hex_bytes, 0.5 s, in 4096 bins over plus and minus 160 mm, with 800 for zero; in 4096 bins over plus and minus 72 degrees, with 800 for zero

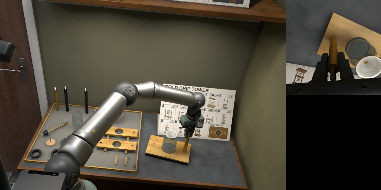R 316 978 1030, 0 100 1, -97 0 -26, 18. Base. Camera 1910, 5 59 81, 100 -8 0

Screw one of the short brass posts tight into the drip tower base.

8117E580280B802C75E23800800800
